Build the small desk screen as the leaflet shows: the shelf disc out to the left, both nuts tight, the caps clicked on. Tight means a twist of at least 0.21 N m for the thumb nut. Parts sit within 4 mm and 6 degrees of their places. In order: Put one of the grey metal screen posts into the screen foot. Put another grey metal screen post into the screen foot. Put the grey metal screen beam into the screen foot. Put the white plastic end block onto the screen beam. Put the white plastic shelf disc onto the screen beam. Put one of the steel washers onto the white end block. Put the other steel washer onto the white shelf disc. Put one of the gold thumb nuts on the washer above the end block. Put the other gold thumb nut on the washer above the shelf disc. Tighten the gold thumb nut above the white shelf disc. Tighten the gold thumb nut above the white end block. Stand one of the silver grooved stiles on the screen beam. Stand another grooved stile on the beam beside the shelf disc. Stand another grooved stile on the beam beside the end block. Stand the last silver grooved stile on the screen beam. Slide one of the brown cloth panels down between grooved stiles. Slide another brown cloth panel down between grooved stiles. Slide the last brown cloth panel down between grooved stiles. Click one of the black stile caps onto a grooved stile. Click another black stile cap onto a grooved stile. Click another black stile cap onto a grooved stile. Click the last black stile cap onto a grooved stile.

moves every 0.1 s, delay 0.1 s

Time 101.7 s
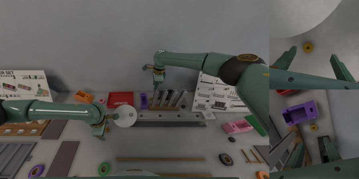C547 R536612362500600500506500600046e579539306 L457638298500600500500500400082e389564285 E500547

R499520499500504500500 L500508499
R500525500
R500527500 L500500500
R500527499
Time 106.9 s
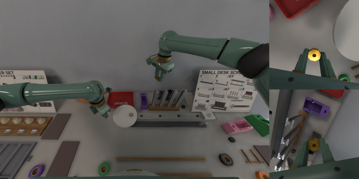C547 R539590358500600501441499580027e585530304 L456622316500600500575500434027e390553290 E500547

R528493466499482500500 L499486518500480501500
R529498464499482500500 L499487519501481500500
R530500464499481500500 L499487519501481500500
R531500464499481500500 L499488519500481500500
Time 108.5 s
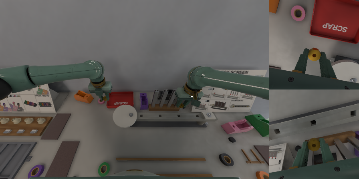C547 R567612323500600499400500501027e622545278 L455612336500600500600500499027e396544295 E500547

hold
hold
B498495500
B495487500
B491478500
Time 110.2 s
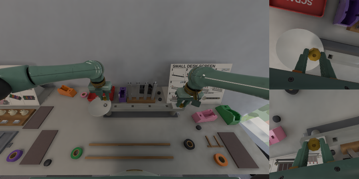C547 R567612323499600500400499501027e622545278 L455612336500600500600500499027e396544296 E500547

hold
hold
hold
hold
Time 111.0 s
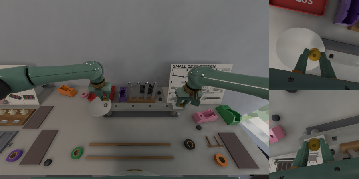C547 R567612324499600500400499501027e622545278 L455612335500600500600500499027e396544295 E500547

R499504515 L500504486
R500503508 L500502491
hold
R500499500
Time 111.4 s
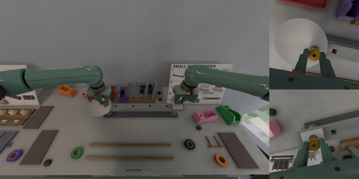C547 R567614330499600500400499501027e619546281 L455614329500600500600500499027e394545294 E500547

hold
R500499500 L500500499
R500502499 L500502500
R500504498 L500504500
R500505498 L500505500
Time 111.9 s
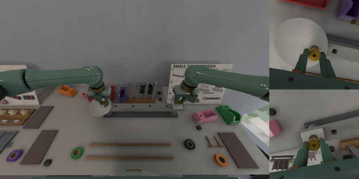C547 R567615330499600500400499501027e619546281 L455615329500600500600500499027e394545294 E500547

R501504499 L500505500
R500499500 L500498500
hold
hold
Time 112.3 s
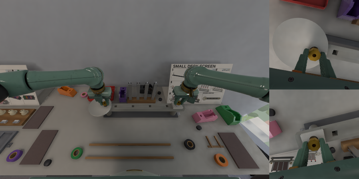C547 R567616330499600500400499501027e619547281 L455615329500600500600500499027e394546294 E500547

L500500499
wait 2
R501499499
L500502500
L500504500
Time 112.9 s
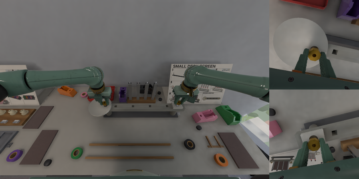C547 R567615330499600500400499501027e620547281 L455615329500600500600500499027e394545294 E500547

L500505500
L500504500
L500499499
hold
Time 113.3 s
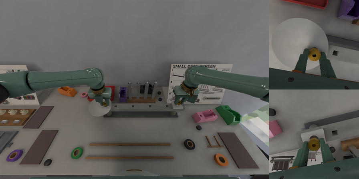C547 R568615330499600500400499501027e620547281 L455617330500600500600500499027e394546294 E500547

hold
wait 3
R500500500
R500501500
R499501499
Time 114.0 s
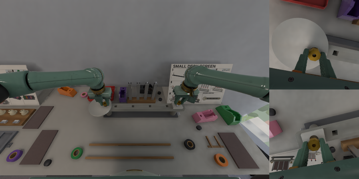C547 R568615330499600500400499501027e620547281 L455617329500600500600500499027e394546294 E500547

hold
hold
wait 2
R500500500
R500502500
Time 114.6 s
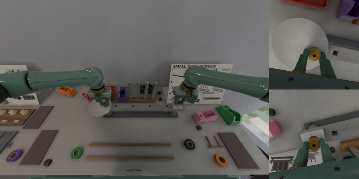C547 R567616330499600500400499501027e619547281 L455617329500600500600500499027e394546294 E500547

R500504500
R500504500
R500503500
R500499499
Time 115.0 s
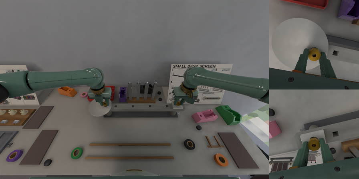C547 R567617330499600500400499501027e619548281 L455617329500600500600500499027e394546294 E500547

R500499500
hold
hold
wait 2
R499499500501523500500 L500499499500523500500
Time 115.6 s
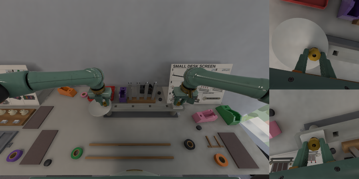C547 R567617330500600500400500501027e619548281 L455617329500600500600500499027e394546294 E500547

R499499500501546500500 L500499499500546500500
R499500500500558500500 L500500499500558500500
R499500500500559500500 L501500499500559500500
R499500500501559500500 L501500499500559500500
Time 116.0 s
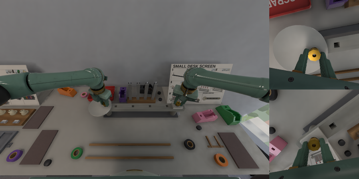C547 R568617330500600500414499550027e619547281 L455617329500600500587500450027e394549293 E500547

R499500501500559499500 L501500499500559500500
R499500501500559499500e496492505 L502500499499559500500
R499500501501559500500 L502500498499559500500
R499500501501559500500 L502500498499559499500
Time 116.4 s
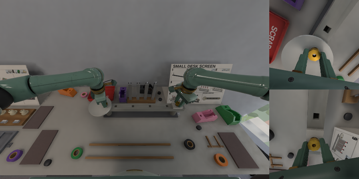C547 R568618330500600500480500598027e619544282 L455617330500600500521500402027e394552293 E500547

R499500501501559500500 L502500498499559499500
R499500502501559499500 L502500497499559500500
R499500502500559499500e496491505 L502500497499560500500
R499500502501559499500 L502500497499560500500
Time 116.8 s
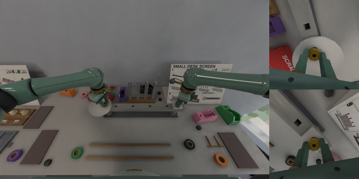C547 R568618330501600500559500581027e618542283 L455617330500600501442500419027e394556292 E500547

R499500502501559499500 L502500496499559500500
R499500502501559499500 L501500496499559500500
R500500502501559499500 L501500496498559500500
R500500502502559499500 L501500496498559500500
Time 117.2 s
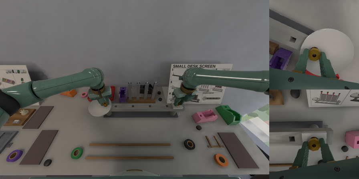C547 R567618329501600498599500511027e617539284 L455617330500600501401500489027e394559291 E500547

R500500502501559499500e497490503 L500500496499559500500
R500500502501559499500 L500500496499560501500
R500500502501559498500 L500500496499559501500
R501500502500559498500 L499500496499559501500
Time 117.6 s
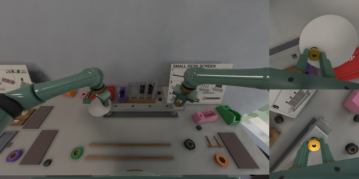C547 R567617329499600499575500433027e617535284 L455617330501600501425500567027e394563290 E500547

R501500502500555499500 L499501497499555501500
R501500502501536499500 L499500497499536501500
R501500501501515499500 L499500497499515501500
hold
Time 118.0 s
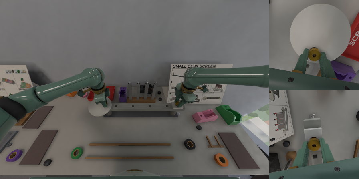C547 R567617330499600499513499401027e616532285 L455617330501600501487499599027e395566289 E500547

hold
R500500501500500499515 L498500497499500501515
R500500501500496499509 L497500497499496501509
R500500501500477500500 L498499499500477501500
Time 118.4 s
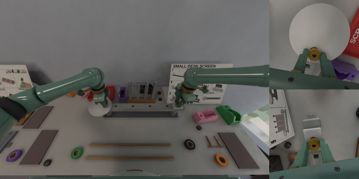C547 R567617330499600499510499401027e615532285 L455617330501600501489499599029e395566289 E500547

R500500500500456500500 L499500500500456500500
R500499500501445501500 L500500500500444500500
R500499499500442501500 L500499500500442500500
R500499499500442500500e501505499 L500499499500442500500
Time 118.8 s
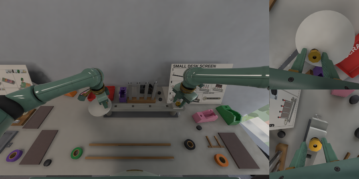C547 R567617330500600499559499419036e616535285 L455617329500600500441500581036e394563289 E500547

R500500499500442500500 L500499500500442500500
R500500500500442500500 L499500500500442500500
R501500499500442500500 L500500499500442500500
R500499500500442501500 L500500499500442500500
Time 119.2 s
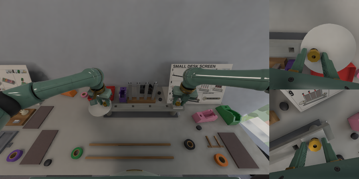C547 R567618330501600499599499489036e617538285 L455617329500600500401500511036e394560290 E500547

R500499500500442501500 L500499500500442501500
R500500500500442500500 L500499500500442500500
R500500500500442500500e501504499 L500499500500442500500
R500500499500442500500 L500499499500442500500
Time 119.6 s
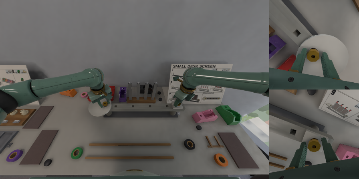C547 R567618330501600500575499566036e618541283 L455617329500600500425500433036e393556291 E500547

R500499500500442500500 L500499499500442500500
R500500500500441501500 L500500499500442500500
R500500500500442501500 L500500500500442500500
R500500499500442500500 L500499500500442500500
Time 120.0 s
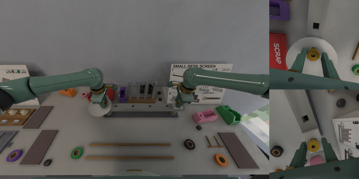C547 R567618330500600500501500600036e618543283 L455617329500600500499500400036e393553292 E500547

R499499499500442500500 L500499499500442500500
R500500499500442501500e501504498 L500499499500442500500
R500499500500442501500 L500500500500442500500
R500500500501442501500 L500500500500442500500
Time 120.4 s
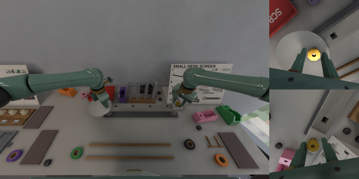C547 R567618330500600500426500568036e619546282 L455617329500600500574500432036e393549293 E500547

R499500499501442500500 L500500499500442500500
R500500499500442500500 L500499499500442500500
R500499500500442500500 L500499499500442500500
R500499500500442501500 L500499500500441500500
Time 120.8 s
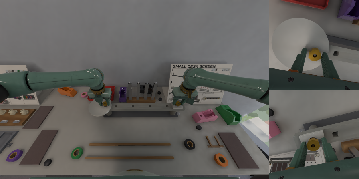C547 R567618330500600500400500491036e619549281 L455617329500600500600500509036e394546294 E500547

R500499499500445501500e500503499 L500499500500445500500
R500500499500465500500 L500499500500465500500
R500500499500486500500 L499500499500487500500
hold
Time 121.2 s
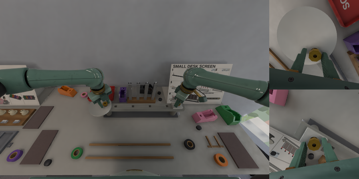C547 R567618330499600500431499428036e619551281 L455617329500600500569500572036e395543295 E500547

R500499500
R500499500500501500464 L500499500500500500464
hold
hold
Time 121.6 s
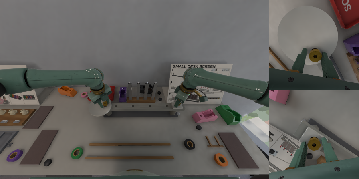C547 R567618330499600500432499426034e619551281 L455617330500600500568500574027e395543295 E500547

hold
R500499500500504500500 L498499498500504500500
R500499500500523500500 L498499498500523500500
R500499500501544499500 L498500498500545500500
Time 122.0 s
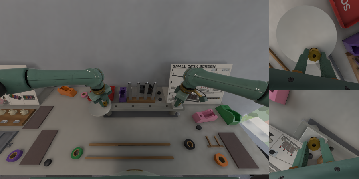C547 R567618330499600499432499427027e619551281 L455617330500600500568500573027e395543295 E500547

R500499500501556499500 L498500499500556500500
R500499499500558499500 L498500499500559500500
R499499499500558499500 L499500499500559500500
R499499499500558499500 L499500499500559500500
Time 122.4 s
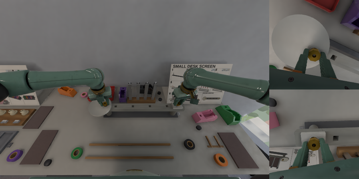C547 R567618330499600500400499491027e619549281 L455617330500600500599500510027e394546294 E500547

R498499499500558499500e498492504 L499500499500559500500
R498499499500558499500 L499500499500558500500
R498499499500558499500 L500500499499558500500
R497499499500558500500 L500500499499558500500
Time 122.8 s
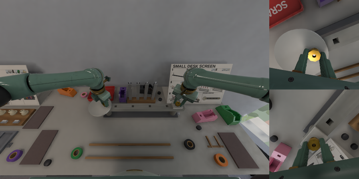C547 R567618330500600501426499568027e619546281 L455617330500600500574500433027e393549293 E500547

R497499500500558500500 L500500499499559500500
R497499500500558500500e496492505 L500500499499559500500
R497499500500559500500 L500500498499558499500
R497499501500559500500 L501500498499558500500
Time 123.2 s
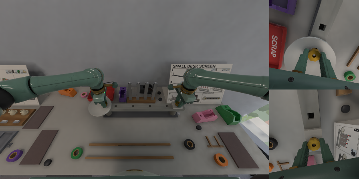C547 R568618330501600501501499600027e619544282 L454617330500600501499501400027e393553292 E500547

R497499501500558500500 L501500498499558500500
R497499501500558500500 L501500498499559500500
R497499502501558500500e497491504 L501500498499559500500
R498499502501558500500 L500500498499558500500
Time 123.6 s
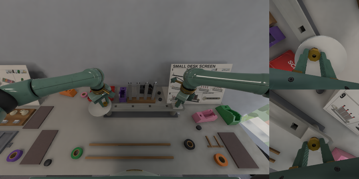C547 R568618329501600499575500566027e618541283 L455617330500600501425500433027e393557291 E500547

R498499502501558499500 L500500498499558500500
R499499502501558499500 L500500498499558500500
R499499502501558499500 L500500498499559500500
R499499502501558499500 L500500498499559501500
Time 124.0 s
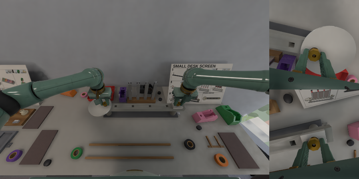C547 R567618329500600499599500489027e617538284 L455617330500600501401500510027e394560290 E500547

R500499502501559499500e495489504 L500500498499558501500
R500499502500559499500 L500500498499558501500
R500500502500558498500 L499500498499558500500e503511497
R501499501500554498500 L499500498499555500500
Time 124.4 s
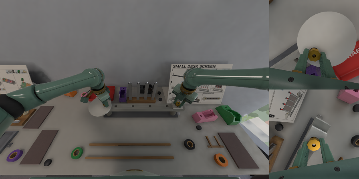C547 R567618330499600499558500419027e616535285 L455618330500600501441500581027e395564290 E500547

R501499501500535499500 L499500499499535501500
L499500499499514501500
R501499500500502499500
hold
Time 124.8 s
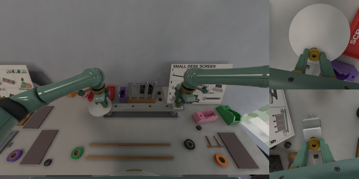C547 R567618330499600499510499401027e616533285 L455618330500600500490500599027e395567289 E500547

hold
R501499500500500499514 L499500499500499500514
R501499500500500499509 L499499499500499500509
hold
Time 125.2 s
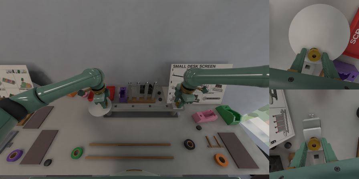C547 R567618330499600499510499400041e616532285 L455618330501600501490500599041e395567289 E500547

hold
R500500500500496500500 L500500499500496501500
R500500500500476500500 L500500499500477500500
R500500499500455500500 L500500500500456500500
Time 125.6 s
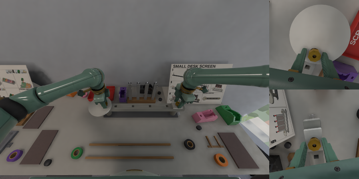C547 R567618330500600499515499401036e615532286 L455618330500600500484500599036e395566289 E500547

R500499499500444500500 L500499500500444500500
R500500499500442501500 L500499499500442500500
R500500500500442501500 L500499499500442500500
R500500500500442500500 L500500500500442500500
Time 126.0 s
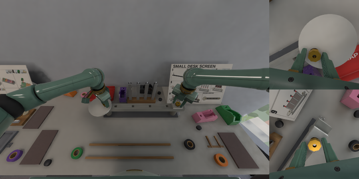C547 R567618330500600499581500441036e617536285 L455617330500600500419500559036e394563290 E500547

R500499500500442500500 L500499500500442500500
R500499500500442500500 L499499499500442500500
R500500500500442500500e501504499 L499499499500442500500
R500500499500442500500 L500500499500442501500
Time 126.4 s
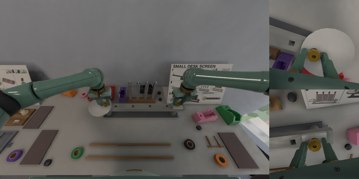C547 R567618330501600500600499510036e617539284 L455617330500600500401500490036e394559290 E500547

R500499500500442500500 L500500500500442501500
R500500500500442500500 L500499500500442500500
R500500500500442500500 L500499499500442500500
R500499500500442500500 L500499499500442500500
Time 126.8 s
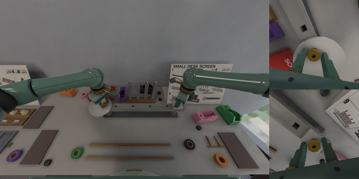C547 R567618330501600501551499586036e618542283 L455617330500600500450500414036e394556292 E500547

R500499499500442501500 L500500499500442500500
R500500499500442501500 L500499500500442500500
R500500500500441500500 L500500499500442500500
R500500500500442500500e500503500 L500499499500442500500
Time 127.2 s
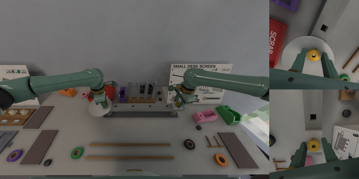C547 R567618330500600501470499595036e619545282 L455617330500600500530500405036e393552292 E500547

R500499500500442500500 L500499499500442500500
R500499499500442500500 L500499500500442500500
R500499499500442501500 L500500500500442500500
R500500500500442501500 L500500499500442500500
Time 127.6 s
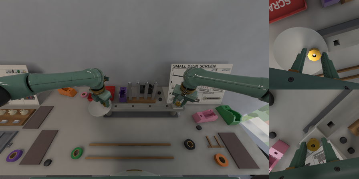C547 R567618330500600500409500542036e619547282 L455617329500600500591500458036e394549293 E500547

R500500500500442501500 L499499499500442500500
R499500500500442500500 L500499499500442500500
R499500499500442500500e500503499 L500499500500442500500
R500499500501445501500 L500500500500445500500
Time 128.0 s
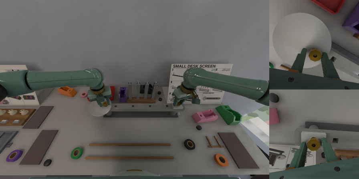C547 R567618330499600500408499461036e619550281 L455617329500600500592500539036e394545294 E500547

R500499499500465501500 L499500500500465500500
R500500499500486500500 L500500499500486500500
L500499499
hold
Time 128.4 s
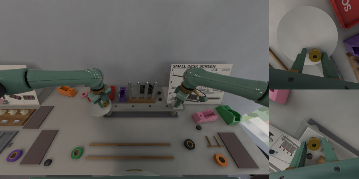C547 R567618330499600500433499426036e619551281 L455618329500600500567500574036e394543294 E500547

R500499499500501500464 L500499500500501500464
L500499500
hold
hold
